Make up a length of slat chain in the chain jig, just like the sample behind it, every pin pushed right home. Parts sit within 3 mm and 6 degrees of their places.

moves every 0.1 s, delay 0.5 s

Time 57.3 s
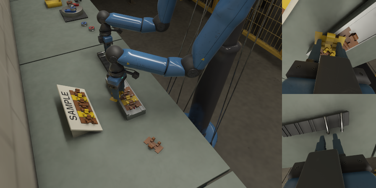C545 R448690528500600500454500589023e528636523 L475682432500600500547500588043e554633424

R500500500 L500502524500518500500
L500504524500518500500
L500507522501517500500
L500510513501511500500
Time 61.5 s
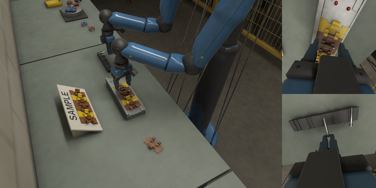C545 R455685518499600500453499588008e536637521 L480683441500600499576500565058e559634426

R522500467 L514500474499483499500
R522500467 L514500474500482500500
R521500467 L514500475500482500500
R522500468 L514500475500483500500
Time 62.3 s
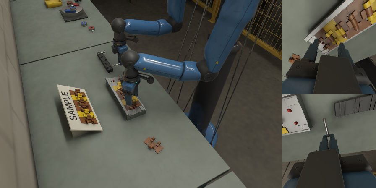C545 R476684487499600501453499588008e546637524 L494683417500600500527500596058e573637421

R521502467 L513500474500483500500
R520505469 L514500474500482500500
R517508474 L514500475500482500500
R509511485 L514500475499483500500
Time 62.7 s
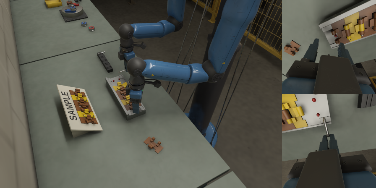C545 R487684473499600500453499588008e546637526 L500683406500600500500500600058e578637421

R503513495 L514500475499483499500
R500509499 L513501475500482499500
L513503475500482500500
L513505475499483500500
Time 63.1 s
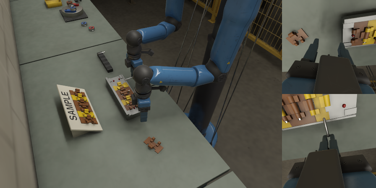C545 R495686461499600500453499588008e543637524 L506683396500600500476499597058e581637421

L513508475499483500500
L512512477500482500500
L511515481500483500500
L506512489499490500500
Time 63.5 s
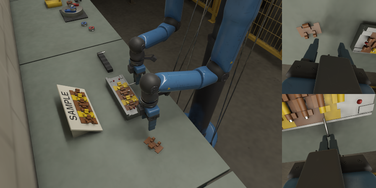C545 R496690459500600500453500588008e543637524 L512684384500600501451500587058e582637422

L502507497
L500503500
hold
hold
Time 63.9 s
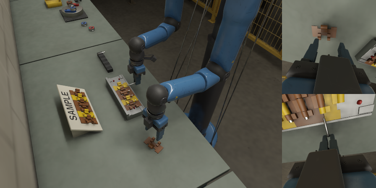C545 R496690459500600500453500588008e543637524 L518688374500600501429499571058e582637422

hold
R497500498500501500500 L500508500
R494500497 L499516500
R493500496 L499515500
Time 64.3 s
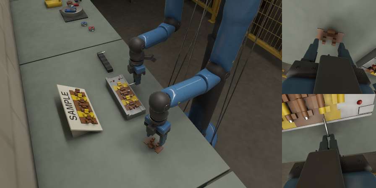C545 R496690459500600500453500588008e543637524 L519691372500600500425500567058e582637422

R491500495 L499510500
R487500494 L500506500
R485500493
R484499492
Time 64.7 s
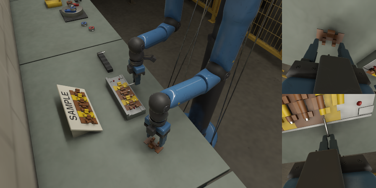C545 R495690458500600500454500589008e542637523 L519695372500600500426500567058e582637422

R484499493
R488499495
R493500497
hold
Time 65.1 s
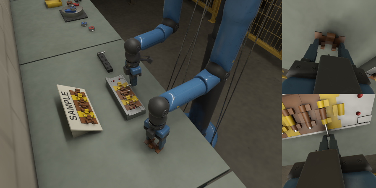C545 R490690455500600500454500589008e539637518 L518698372500600500426500567058e582637422

hold
hold
hold
R500500500500501500515 L500500500500500500460
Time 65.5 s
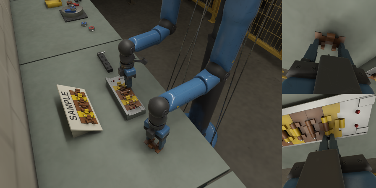C545 R485690453500600500454500589008e535636514 L518698372500600500426500567058e582637422

L500500500500500500460
R500499500500500500500 L500499500500500500460
L500499500500500500460
R500500500 L500500500500500500460
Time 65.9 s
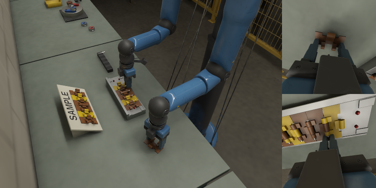C545 R485690453500600500454500589008e535636514 L519698372500600500426500567058e582637422

L500500500500500500490
R501499500 L500498500500500500490
R502492501 L500491500500500500490
R501485504 L499483501500501500500
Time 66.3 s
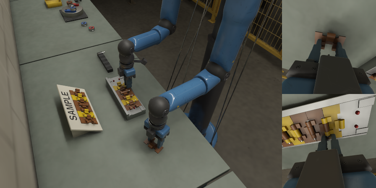C545 R484690453500600500454500589023e535636514 L519698372500600500426500567043e582637422

R495485515 L496477509500507500500
R488489528 L492475517500514500500
R484494535 L489478523500518500500
R483497536 L487482526501518500500
R483499536 L486487528501518500500
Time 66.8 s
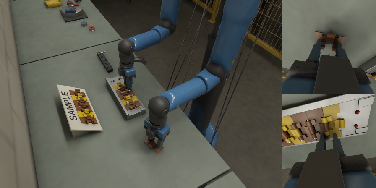C545 R485688453500600500454500589023e536637515 L518695372500600500426500567043e582637422

R483499535 L484491528500518500500
R484500535 L485495529500517500500
R484500535 L485497530501517500500
R483500536 L485499530501518500500
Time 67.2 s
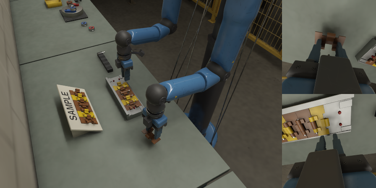C545 R479683465500600500454501589023e538637519 L514685380500600499442500581043e582637422

R483500536 L484500531500518500500
R483500535 L484500531500518500500
R482500535 L484499530501517500500
R482500535 L485499530501517500500
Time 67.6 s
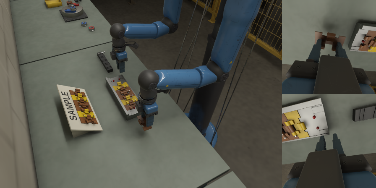C545 R472683481500600499454501589023e540637521 L508682393500600499466500594043e581637421

R483500535501499500500 L485500530500518500500
R484500536 L485500530500518501500
R483499536 L484499530501518501500
R484500535 L484499531501517500500
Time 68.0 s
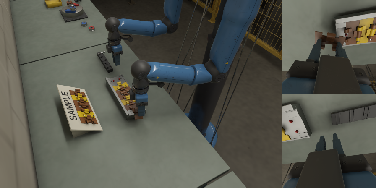C545 R464683497500600499454501589023e538637521 L500682407500600499493501600043e577637421

R483501535 L485500531500517500500
R483504535 L485500530500518500500
R483506534 L484499530501518500500
R486511530 L484499530501518500500
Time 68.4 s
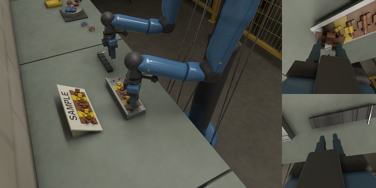C545 R456683513500600500454501589023e533637521 L493682420500600499520501598043e571636422

R489514525 L485500530500517500500
R493511514 L485500530500517500500
R498507504 L485499530501518500500
L485500530501518501500
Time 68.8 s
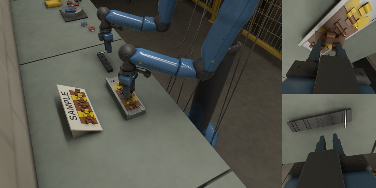C545 R448685528500600500454500589023e526636523 L486682433500600499546500589043e563635424

L485502530500517501500
L485504529500517500500
L486507527500517500500
L492510516501510500500
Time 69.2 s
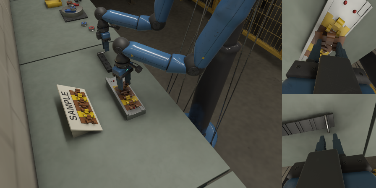C545 R444690537500600500454500589023e523635525 L479682447500600500569500573043e555632429

L498510505
L500506499
L501501499500500501500
hold
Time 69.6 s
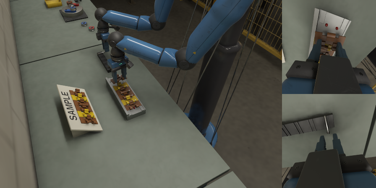C545 R444690537500600500454500589023e523635525 L472683460500600499586500552043e546629435

L500500500
R500501501
R499506501 L498501497502500501500
R499510500 L498502494504500502500
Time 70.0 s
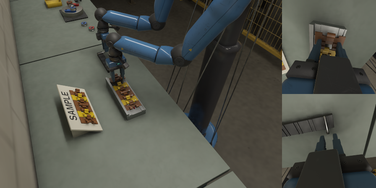C545 R444690537500600500454500589023e523635525 L470687462500600500588500547043e546628435

R499508500499499501500 L500502492505500502500
R500505500 L503503492506500503500
R501503500500500500500 L502505493
L501506496501500501500
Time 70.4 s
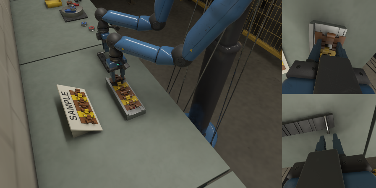C545 R444691537500600500454500589023e523635525 L470687462499600500588500547043e546629435

L500504497
L501502497499500500500
L500501499495500498500
L500501500491500496500
